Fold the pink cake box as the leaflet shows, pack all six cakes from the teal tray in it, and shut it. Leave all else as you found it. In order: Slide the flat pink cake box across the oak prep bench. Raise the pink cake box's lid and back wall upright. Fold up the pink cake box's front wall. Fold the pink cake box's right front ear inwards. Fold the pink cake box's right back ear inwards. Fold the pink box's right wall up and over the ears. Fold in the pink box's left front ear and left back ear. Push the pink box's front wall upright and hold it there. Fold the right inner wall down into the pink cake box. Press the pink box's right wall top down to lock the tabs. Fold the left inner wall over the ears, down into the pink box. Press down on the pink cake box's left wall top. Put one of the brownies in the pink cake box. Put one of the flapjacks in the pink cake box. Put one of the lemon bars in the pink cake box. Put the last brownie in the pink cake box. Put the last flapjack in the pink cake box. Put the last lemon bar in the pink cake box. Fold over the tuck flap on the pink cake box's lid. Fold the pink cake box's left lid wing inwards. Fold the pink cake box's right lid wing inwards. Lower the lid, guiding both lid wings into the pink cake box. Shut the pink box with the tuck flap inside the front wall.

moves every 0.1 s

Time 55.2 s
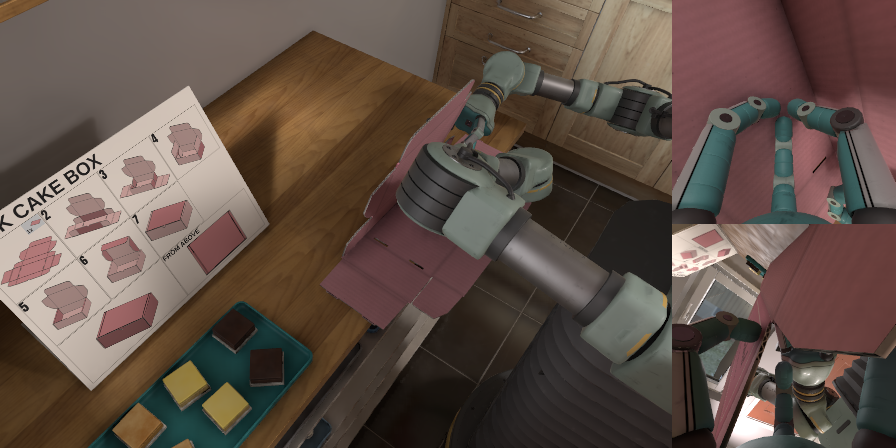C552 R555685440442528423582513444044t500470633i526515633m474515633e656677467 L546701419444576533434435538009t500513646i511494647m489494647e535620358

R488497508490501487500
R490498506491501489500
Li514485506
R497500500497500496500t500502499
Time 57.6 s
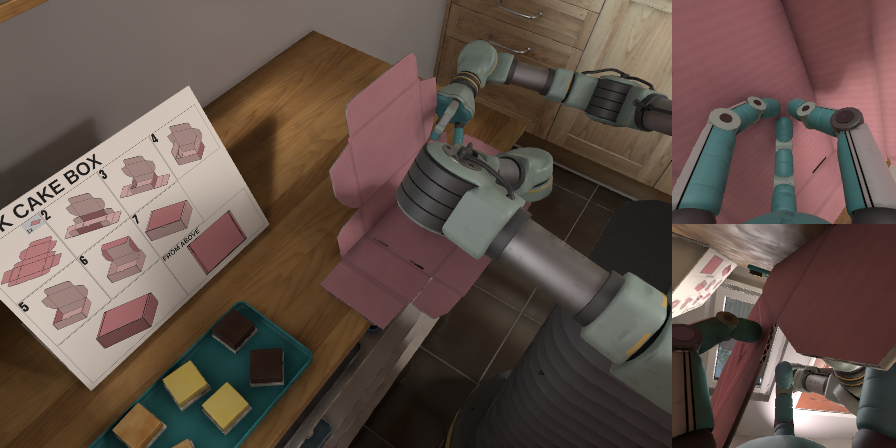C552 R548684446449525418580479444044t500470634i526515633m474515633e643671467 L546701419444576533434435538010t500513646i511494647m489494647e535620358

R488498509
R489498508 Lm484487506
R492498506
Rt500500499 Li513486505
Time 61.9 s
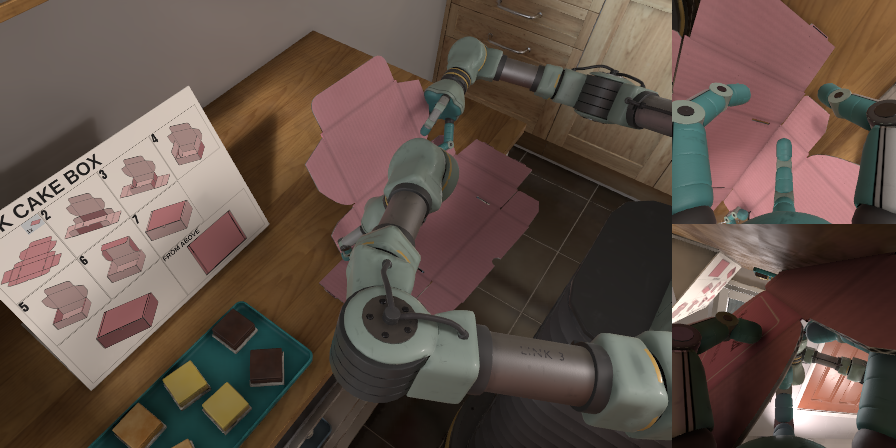C552 R544684449449525418580479444044t500470632i526515633m474515633e637669466 L517687383477597513409484461071t500544647i537478647m462478646e515622307

L481507481497480490500
L481509482497480490500
L482509484497480490500
L484510486497480490500
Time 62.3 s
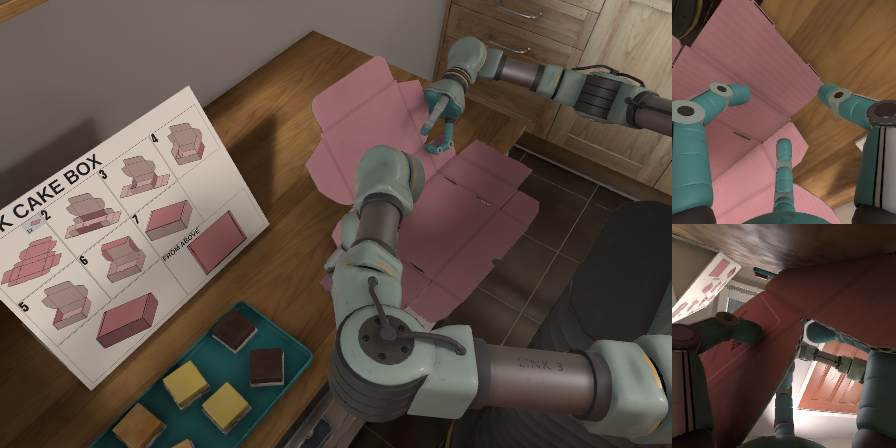C552 R544684450449525418580479444044t500470632i526515633m474515633e637669466 L511690377487599506419492442071t500544647i537478647m462478646e514625303

L487511488497480490500
L490512491497480490500
L494512494498483492500
L498513496498488494500
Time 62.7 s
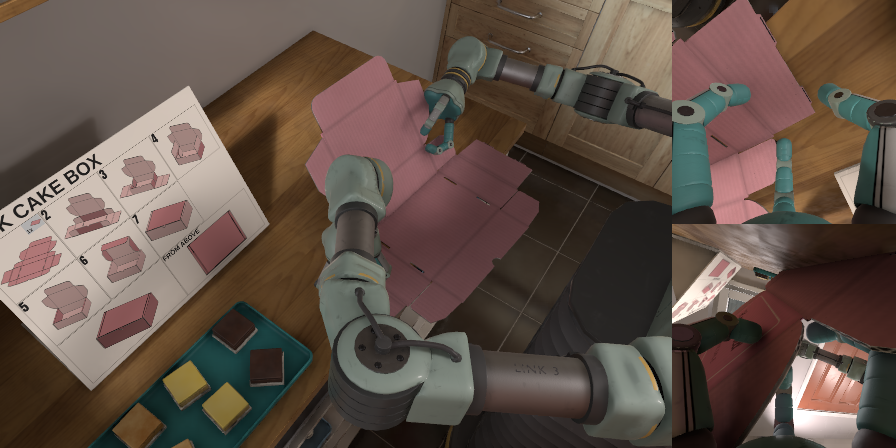C552 R544684450449526418580479444044t500470632i526515633m474515633e637669466 L507694374497600501433499426071t500544647i537478647m462478646e514628303

L501513498499493497500
L502513499
L502510499
hold
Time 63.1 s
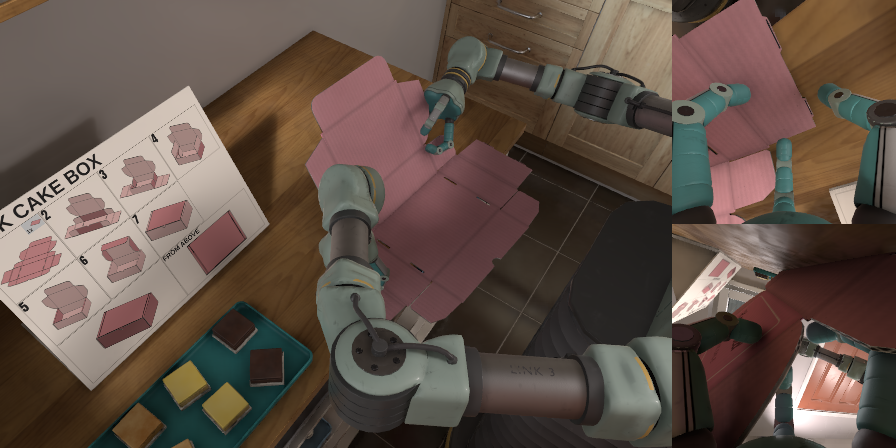C552 R544684450449525418580479444044t500470632i526515633m474515633e637669466 L507699373500600500438500422071t500544647i537478647m462478646e514631303

L501501499
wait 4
L501499500
hold
hold
L501500500
L500502499
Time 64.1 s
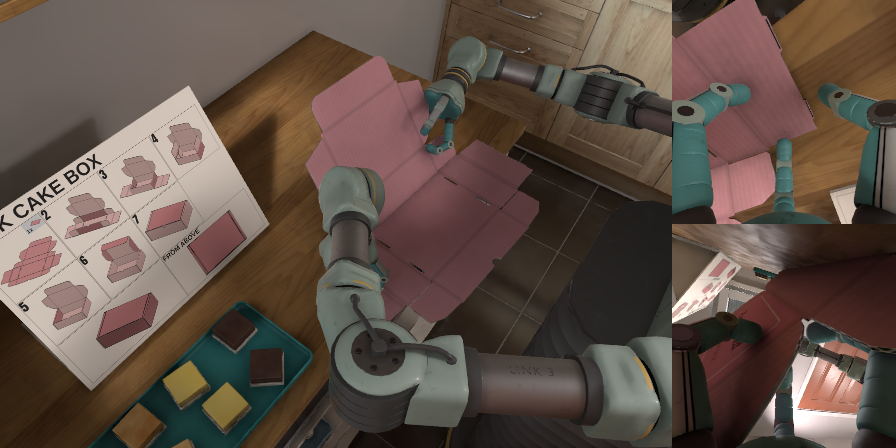C552 R544684450449525418580479444044t500470632i526515633m474515633e637669466 L507699373500600500438500422071t500544647i537478647m462478646e514632303

L500504499
L500505499
L500505499
L499504499
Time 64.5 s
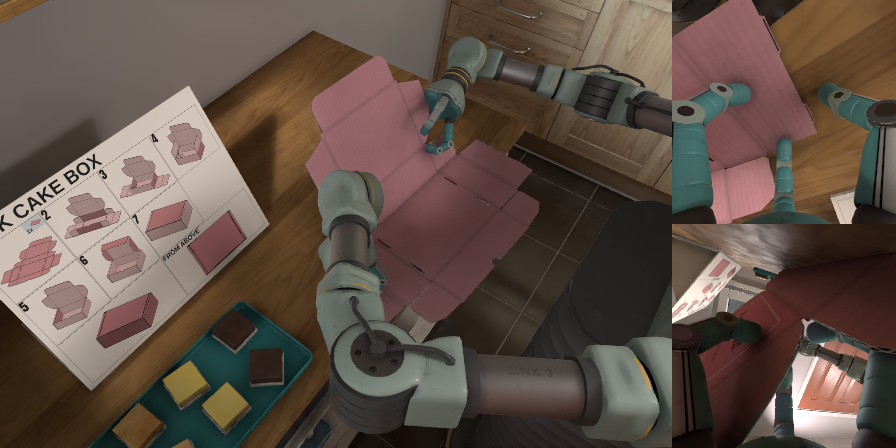C552 R544684450449525418580479444044t500470632i526515633m474515633e637669466 L507701373500600500438500422071t500544647i537478646m462478646e514633303

L499504498
L499505498
L500505497
Rt500500501 L500505497499500500500
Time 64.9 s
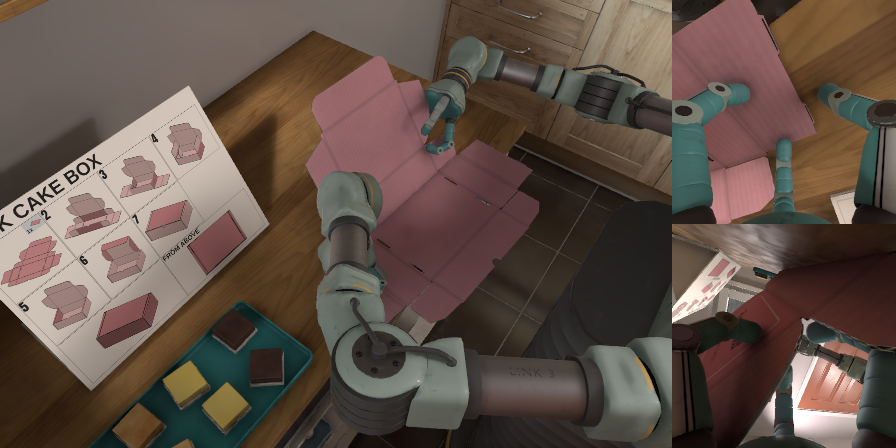C552 R544684449449525418580479444044t500470632i526515633m474515633e637669466 L507701373500600500437500422071t500544647i538478646m463478646e514633303

hold
L500505498499500500500i500501501
Lm499500501
hold
Rt500500499 L500506498
L500508497i499501501
R502493498497502499500 L500510497
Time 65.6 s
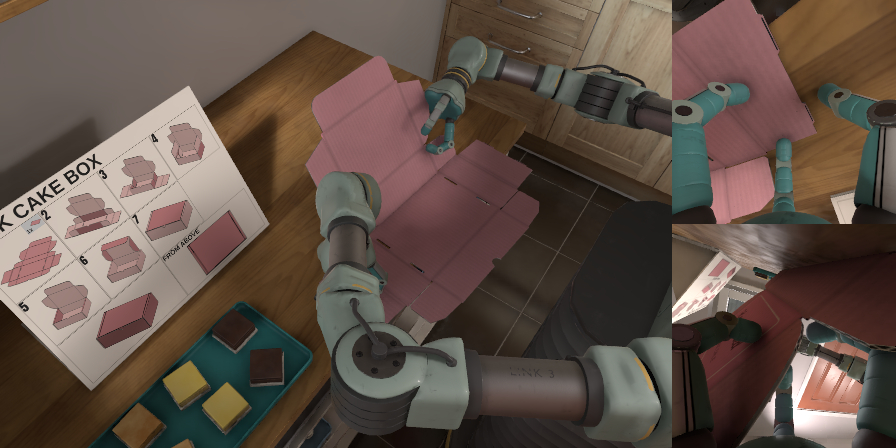C552 R544684450449525418580479444044t500469633i526515633m474515633e637669466 L507701373501600501437501422071t500544647i538478646m463478646e514633303

R505482497491504498500t500501500 L500512497i499501502m499500502
R508474496485507497500 L500513497
R509471494482508497500 Lm498500502
R511475490487506501500
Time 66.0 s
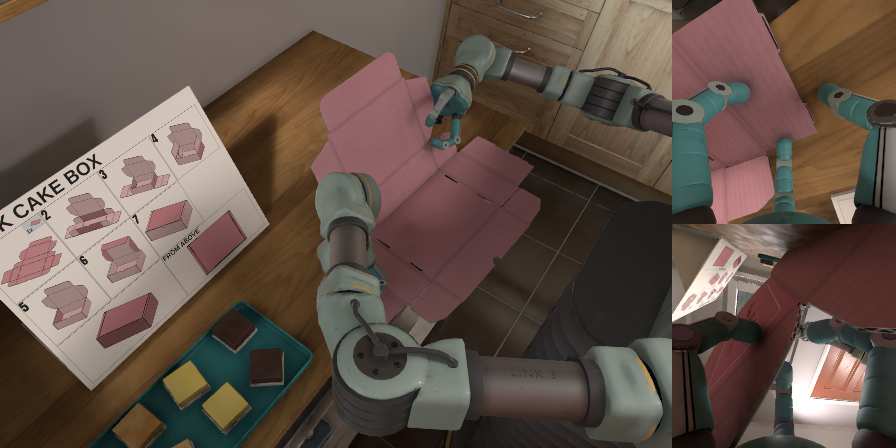C552 R546678449445517418576469442044t500469633i526515633m474515633e642671467 L507701374501600501437502422071t500544647i538479646m463479646e514634303

R514481487497503507500
R516487484507500512500t500501499
R518492483513498515500 Li498500502m497498502
R518496482515497516500
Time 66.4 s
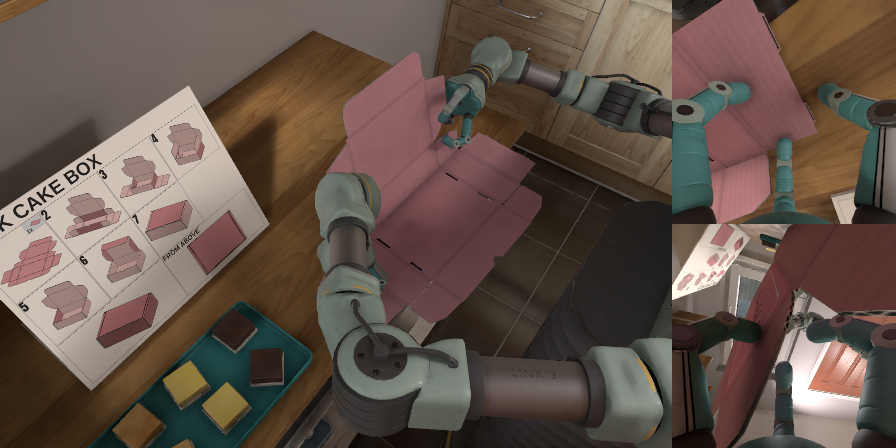C552 R550673445442512420577475441044t500469633i526515633m474515633e650675467 L507701374501600501437502422071t500544647i539479646m463479646e514634303

R519498482516497516500 Li498499502
R519501482516497516500
R519503483517497516500 Lm496497501
R519505482517497516500
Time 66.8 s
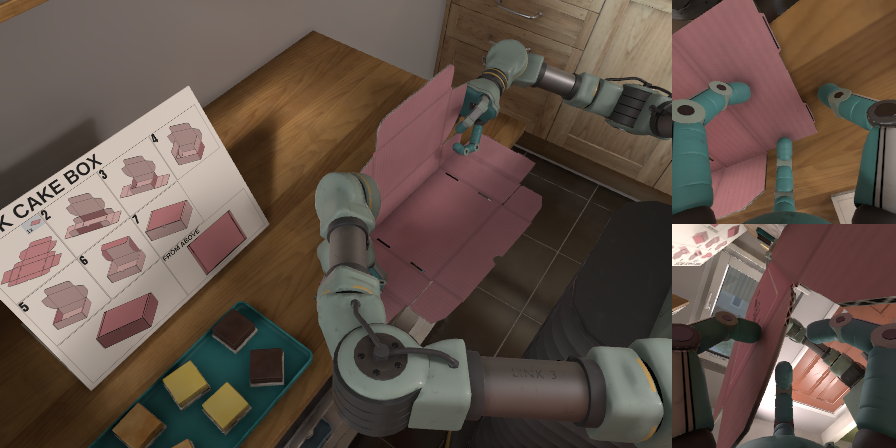C552 R556673440442515420581500441044t500469632i526515633m474515633e657677468 L507701374501600501437502422071t500544647i538479647m463479647e514634303

R518505482517497516500 Li498499501
R517506482517497515500t500502500
R516507482517497515500 Li498499501
R516509482518496514500 Lm496497502
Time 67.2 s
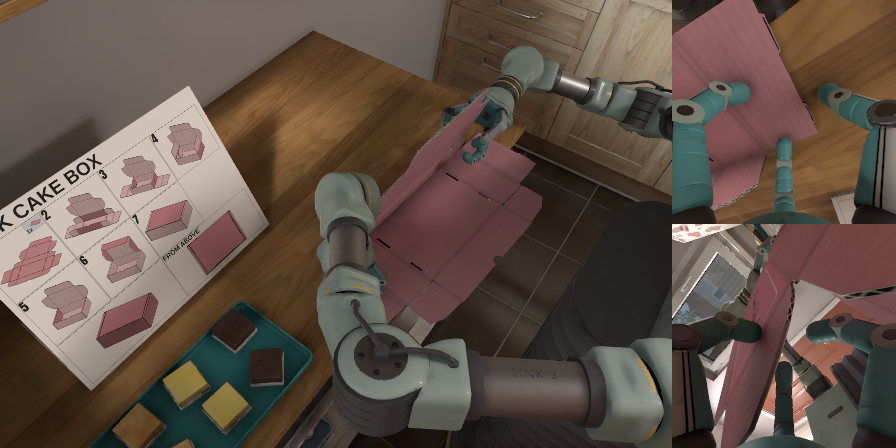C552 R563675434441520422580528447044t500470633i526515633m474515633e664679468 L507701373501600501437502422071t500544647i538479646m463479646e514634303

R517510483518496514500 Li497498502
R517511484518497514500 Lm495497502
R516513484518497514500
R515514485519497513500
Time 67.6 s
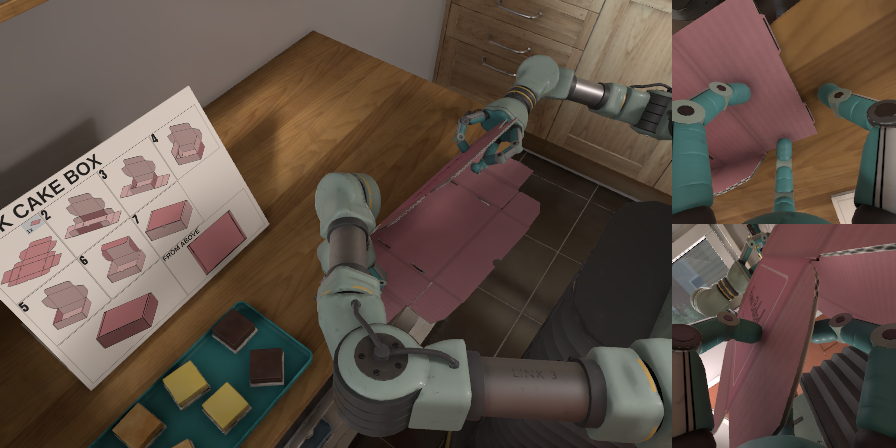C552 R567679430440526424576547456044t500470633i526515633m474515633e671680467 L507701373501600501437502422071t500544647i538479647m463479646e514634303

R514514486519497513500e518504495
R513515487519497513500
R512516487519497513500t500500499
R511518488519498513500 Li498498501
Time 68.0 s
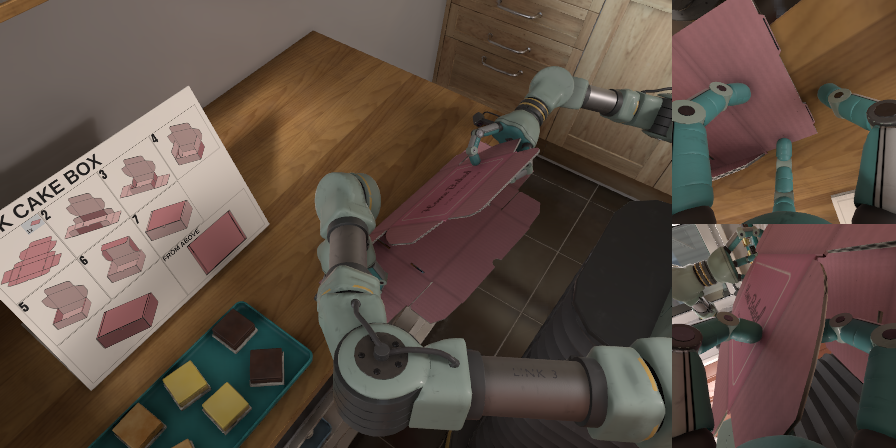C552 R573684425438533429568568472044t500470633i526515633m474515633e677681466 L507701373501600501437502422071t500544647i538479647m463478647e514634303

R511518488520498512500 Lm495497501
R509515490516499510500
R506510493511499506500
Rt500502500
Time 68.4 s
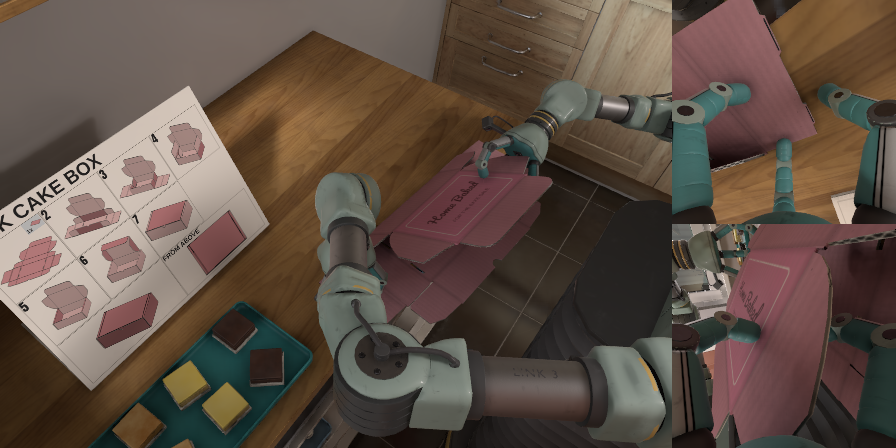C552 R575689423435537434559579486045t500469632i526515633m474515633e682682465 L507701373501600501437502422071t500544647i538479646m462478646e514634303

Lm495497502
hold
Rt500503500 Li498497502
hold
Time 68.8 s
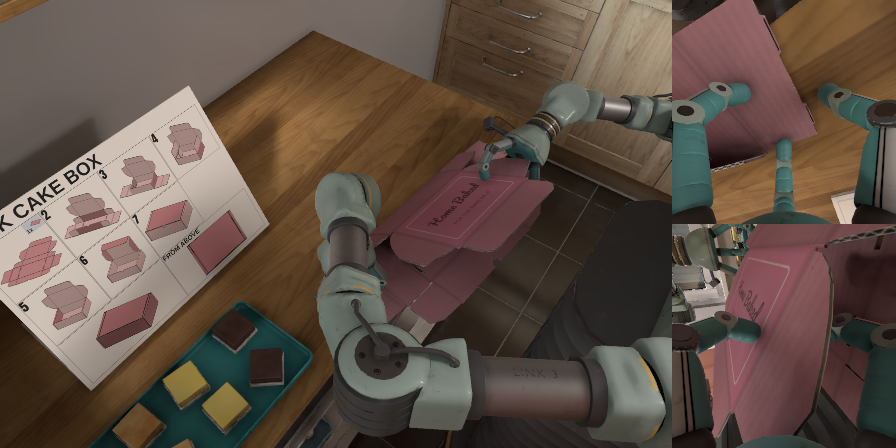C552 R576690422434538435558581489045t500469633i526515633m474515633e683682465 L507701373501600501437502422071t500544647i538479646m462478646e514634303

hold
hold
hold
R497493501493501496500
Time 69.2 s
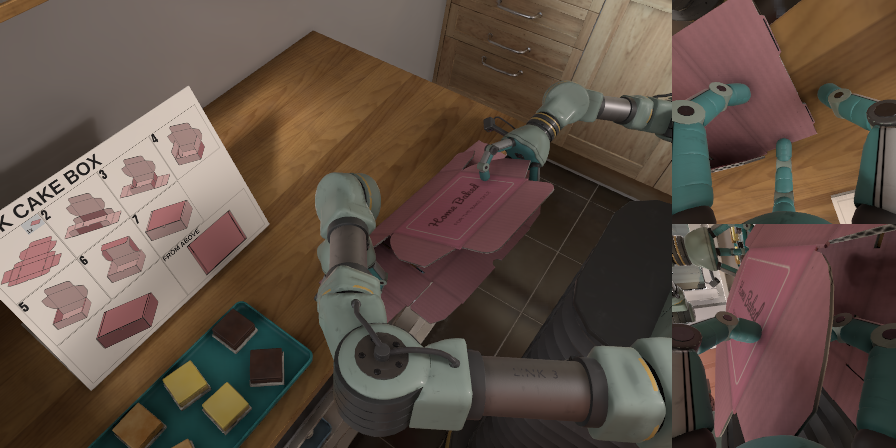C552 R576690422435538435558580488044t500470633i526515633m474515633e683682465 L507701373501600501437502422071t500544647i538478646m462478646e514634303

R495486503487502492500
R491481506482502489500t500502500
R490480508480503487500 Li499497502
R487479511480503487500
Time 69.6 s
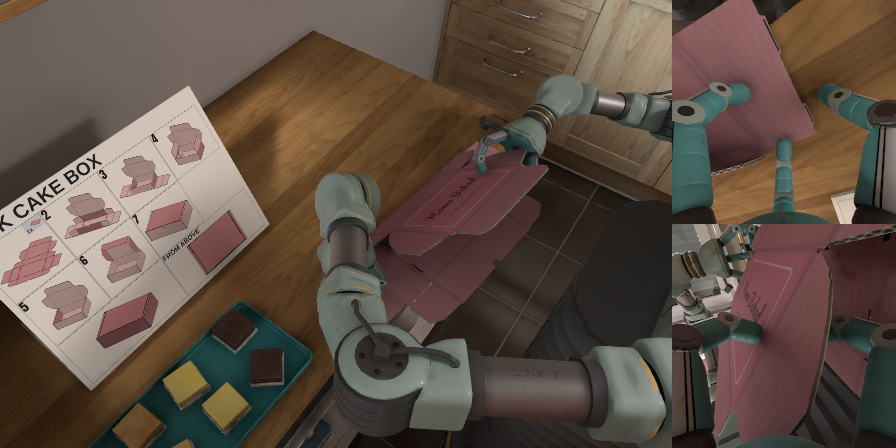C552 R575686423436535431565573477044t500471633i526515633m474515633e679681465 L507701373501600501437502422071t500544647i537478647m462478646e514634303

R485480513480503487500
R483482514480503487500
R482484514480503486500
R481486513480503486500t500499500
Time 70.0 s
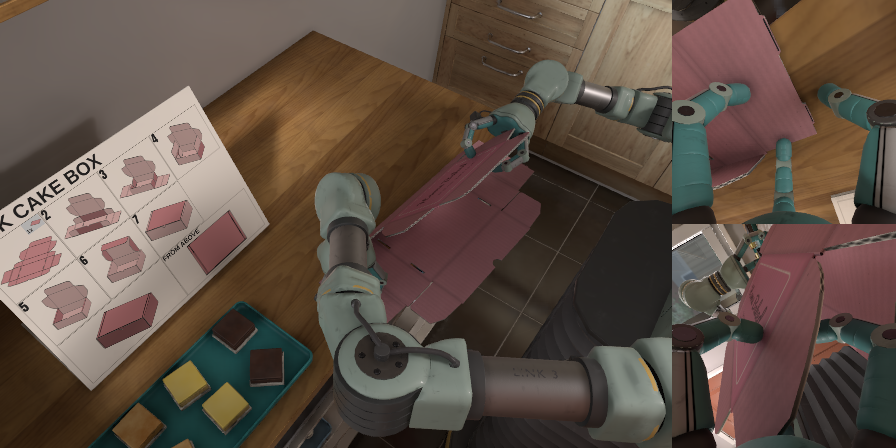C552 R569680428439527426574553458043t500471633i526515633m474515633e673681466 L507701373501600501437502422071t500544647i538478647m462478646e514634303

R481486514481503485500
R481487515481503485500
R481489516481503485500 Li499497501
R480490517482503485500
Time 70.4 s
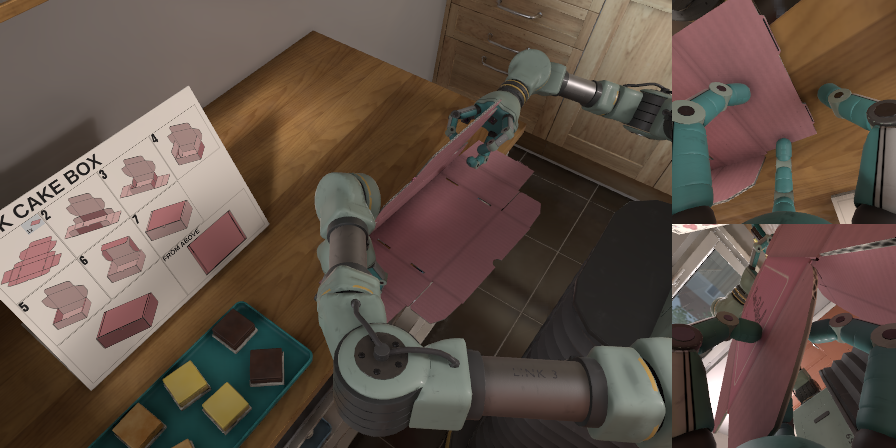C552 R564676432440522423579533448044t500470633i526515633m474515633e665680467 L507701373501600501437502422071t500544647i538478647m462478646e514634303

R479491517482503484500
R478492518482503484500
R478494518482503483500 Lm494498502
R479496517483503483500
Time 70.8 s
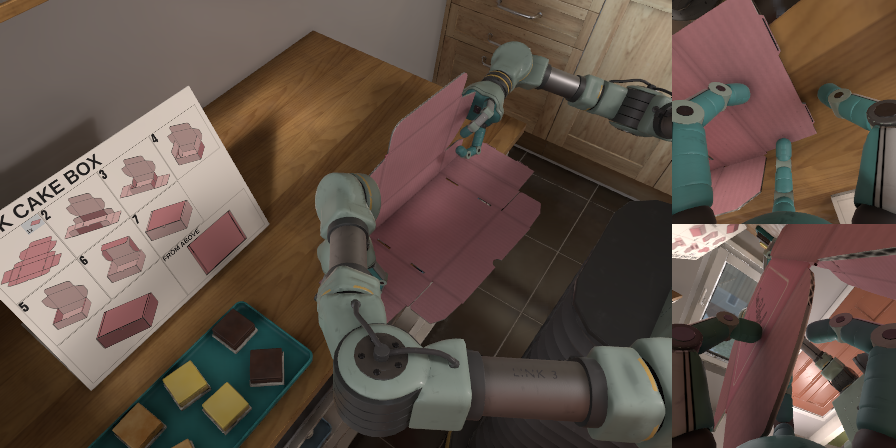C552 R558673438441516421581507442044t500470633i526515633m474515633e657677467 L507701373501600501437502422071t500544647i538478646m463478646e514634303

R481497516484503484500 Li499497502
R487498511488502488500
hold
hold
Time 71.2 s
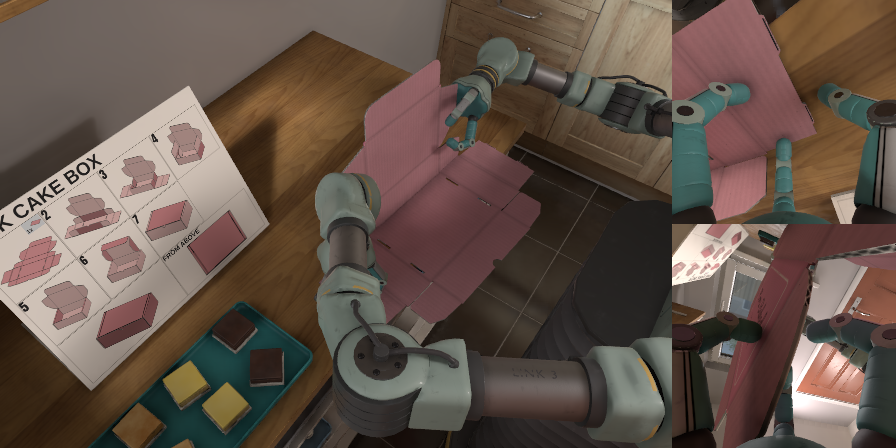C552 R552672443442513420578483440044t500470633i526515633m474515633e652676467 L507701373501600501437502422071t500544647i538478646m463478647e514634303

hold
hold
R493501505496501495500
R488502510491502491500
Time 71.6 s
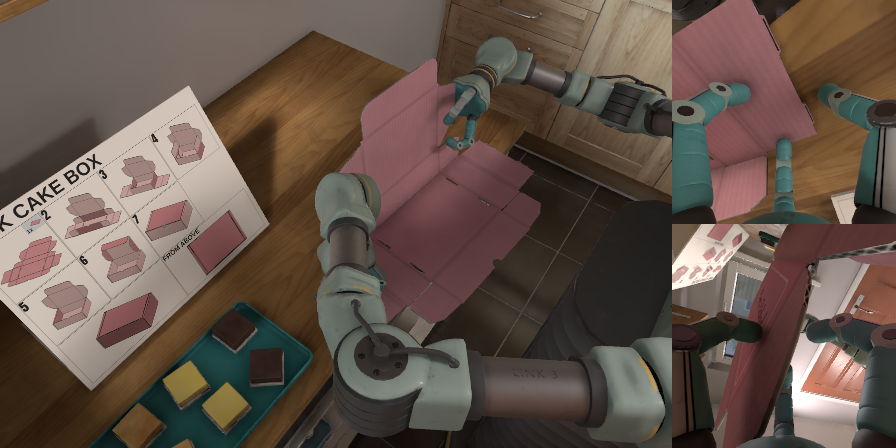C552 R551672444442512420578479440044t500470633i526515633m474515633e651675467 L507701373501600501437502422071t500544647i538478646m462478647e514634303

R485503514489503488500
R487505515489503488500 Lm494498502
R494505519492502492500
R501505522 Lm493498502
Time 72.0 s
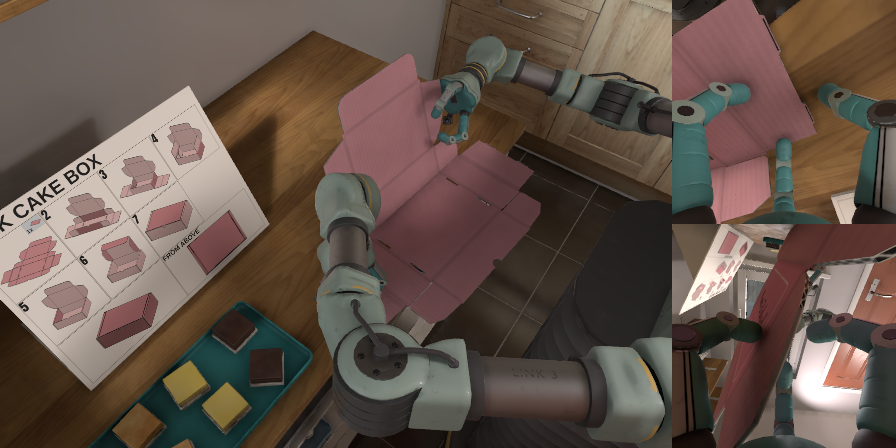C552 R548674448441510420573465442044t500470633i526515633m474515633e646674467 L507701373501600501437502422071t500544647i538478647m463478647e514634303

R509505525
R515504527500500499500
R521503529
R525501530
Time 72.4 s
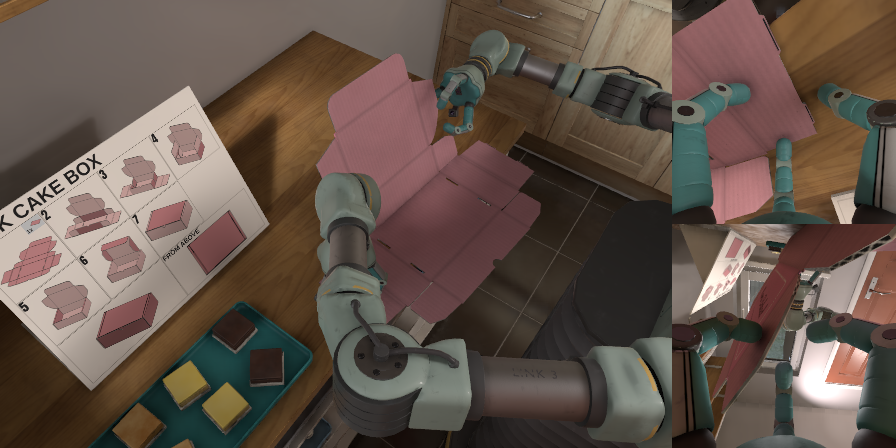C552 R553675458441510420572463442044t500470633i526515633m474515633e647671468 L507701373501600501437502422071t500544647i538478647m462478647e514634303

R529500532
R530499532
R522500523
hold
